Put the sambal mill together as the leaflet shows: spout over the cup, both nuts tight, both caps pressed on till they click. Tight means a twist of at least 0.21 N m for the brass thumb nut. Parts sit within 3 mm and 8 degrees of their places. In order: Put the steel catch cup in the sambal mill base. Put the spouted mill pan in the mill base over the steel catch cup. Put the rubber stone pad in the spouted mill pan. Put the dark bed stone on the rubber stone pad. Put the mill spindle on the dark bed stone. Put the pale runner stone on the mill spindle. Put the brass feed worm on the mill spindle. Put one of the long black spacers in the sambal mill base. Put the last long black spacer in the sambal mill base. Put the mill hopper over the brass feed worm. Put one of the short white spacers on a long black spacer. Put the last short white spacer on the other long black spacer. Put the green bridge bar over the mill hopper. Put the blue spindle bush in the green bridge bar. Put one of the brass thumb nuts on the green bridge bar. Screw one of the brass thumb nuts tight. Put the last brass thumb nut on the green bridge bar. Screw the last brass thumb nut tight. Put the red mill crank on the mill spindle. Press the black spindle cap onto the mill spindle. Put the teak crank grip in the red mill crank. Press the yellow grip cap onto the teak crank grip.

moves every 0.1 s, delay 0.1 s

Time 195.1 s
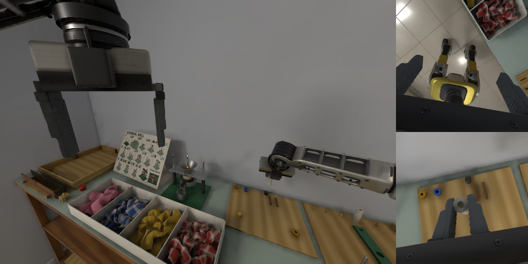C518 R577590378522578558593500464018e613543290 L470521296500600500595500531110e415500265

R447486508500495500500e476495528
R448486508500495501500
R448486508500495500500
R448485508500495500500
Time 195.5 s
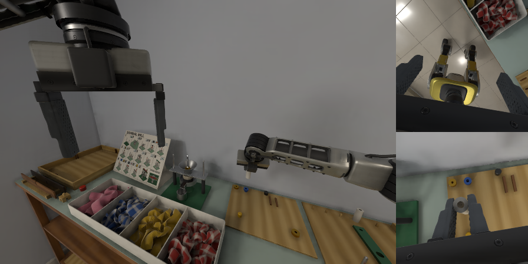C518 R554584381517579559596500472018e603542302 L470521296500600500595500531110e415500265

R448484508500495500500
R448485508500495500500
R447487507501494500500e461491520
R449487507501494500500
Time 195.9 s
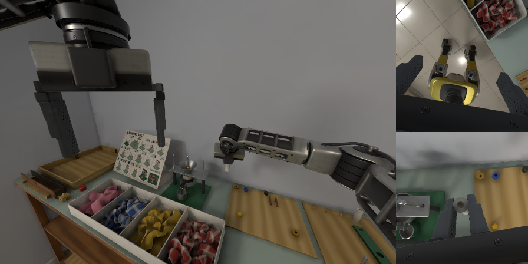C518 R530577384513579560598500479018e587540313 L470521296500600500595500531110e415500265

R452487507500495501500
R460488506500496501500
R469491505501497500500
R478494503501498500500
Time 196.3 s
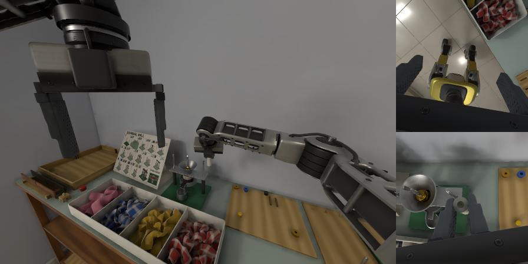C518 R511572387508579561599500486018e571537319 L470521296500600500595500531110e415500265

R484496502500498500500
R492498501
hold
hold
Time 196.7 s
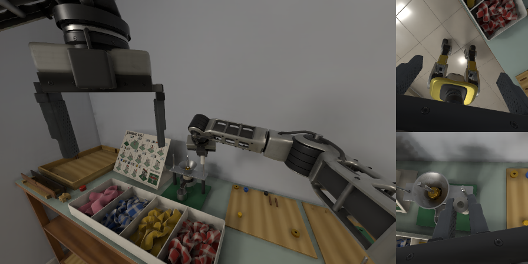C518 R505570387507578562599500488018e564536320 L470521296500600500595500530110e414500265

hold
R500500500
R501500506
R502499517500501500500
R503500524
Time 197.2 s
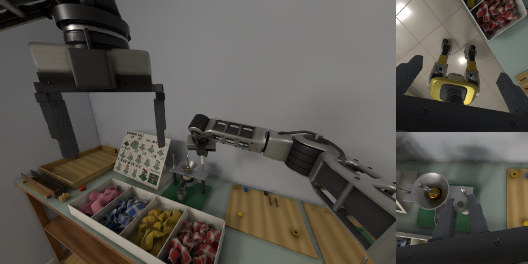C518 R505570389507578562599500488018e564536320 L470521296500600500595500530110e414500265

R503501523
R502503517
R501505510
R501507504
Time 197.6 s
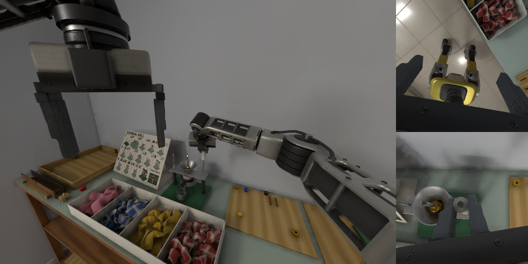C518 R506571398508579561599500487018e559536321 L470521296500600500595500531110e414500265

R501507501
R500505500
R500503501
hold
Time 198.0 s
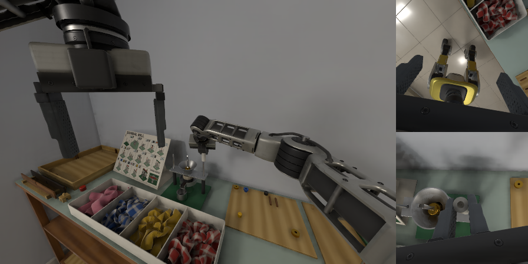C518 R506574399508578562599500487018e559537321 L470521296500600500595500530110e414500265

R499501500
hold
R500501499
hold
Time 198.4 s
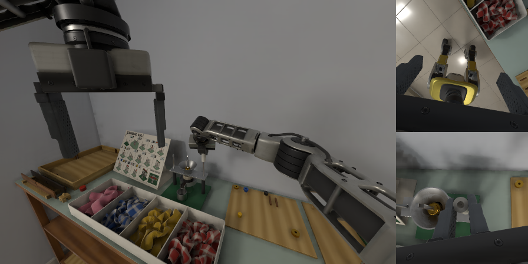C518 R506574399508578562599500487018e558538321 L470521296500600500595500530110e414500265

R501501501
R501502501
R500503500
R500503500
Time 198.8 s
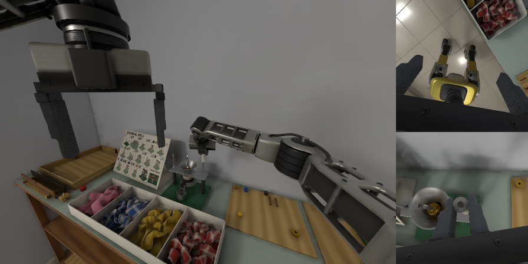C518 R506575399508578562599500487018e559538321 L470521296500600500595500531110e414500265

hold
hold
hold
R500505500
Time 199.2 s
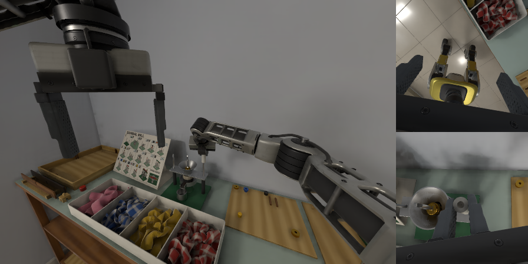C518 R506575399508578562599500487018e559538321 L470521296500600500595500531110e414500265

R500509500
R500509500
R500506500
R502503501
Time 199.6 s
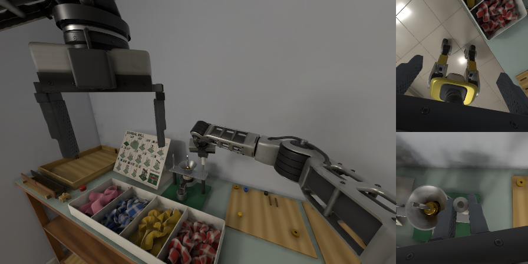C518 R506578399508578562599500487018e559540321 L470521296500600500595500531110e414500265

R503504501
hold
R502504501
R499504500
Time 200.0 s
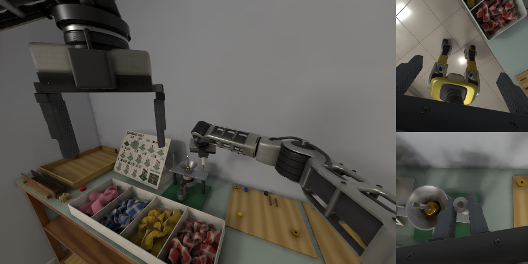C518 R507578399507578562599501488018e559540321 L470521296500600500595500530110e414500266

R496504499
R496504498
R497505499
R499502500
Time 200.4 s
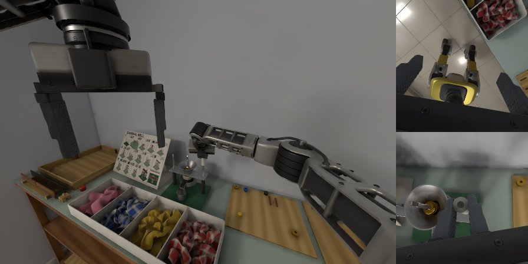C518 R506579399508578562599500487018e558540321 L470521296500600500595500531110e414500265

R501501501
hold
hold
hold
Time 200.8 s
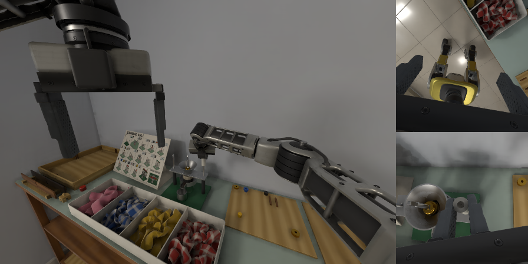C518 R506580399508578562599500487018e559540321 L470521296500600500595500530110e414500265

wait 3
R500500501
hold
hold
R500510501
R500520500
R500527501
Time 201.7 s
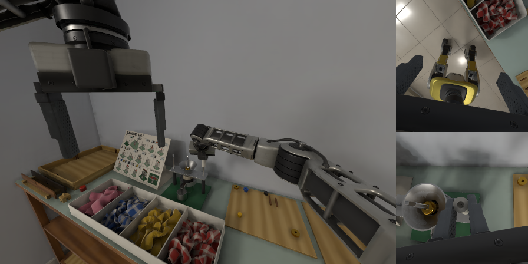C518 R506583399508578562599500487018e558541321 L470521296500600500595500530110e414500266

R500527501
R500522501
R500518501
R500512500
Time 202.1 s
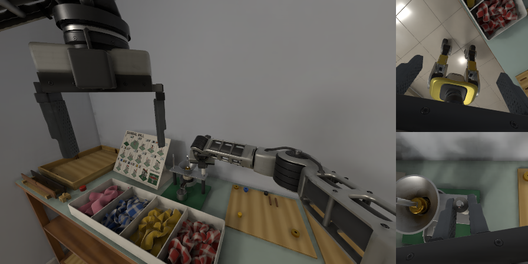C518 R506593399508578562599500487018e559546321 L470521296500600500595500530110e414500266

R500509500
R500505500
hold
hold
R500502501500500500516
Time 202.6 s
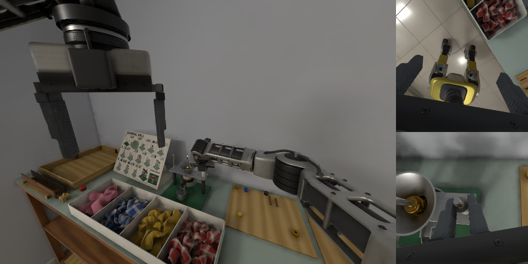C518 R506596399508578562599500487018e558548321 L470521296500600500595500530110e414500266

hold
hold
hold
R500497499
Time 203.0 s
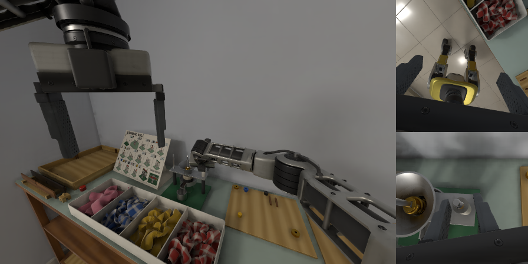C518 R506596399508578562599500487034e558548320 L470521296500600500595500531110e414500265

R500488500
R501476500500501500500
R505466499500502500500
R512461497500503500500
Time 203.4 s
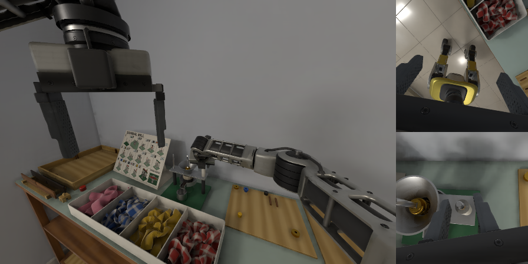C518 R506591399508578562599500487034e559546321 L470521296500600500595500531110e414500265

R527469494499505500500
R541482491499506500504e534489493
R549495489500505500500e541496491
R550504488500505500500e543502487
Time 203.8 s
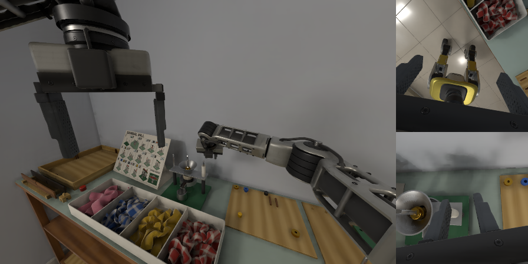C518 R518578397512578561598500480036e568539319 L470521296500600500595500530110e414500265

R550510488500506500500e540503485
R550511489500506500500
R550511489499506500500
R550511488499506500500
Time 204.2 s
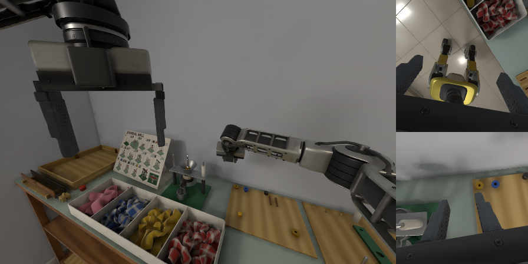C518 R540581392517578560596501472038e587540313 L470521296500600500595500530110e415500265

R550512488500506500500
R550512488500506499500
R550511488499505500500
R549511488499505500500
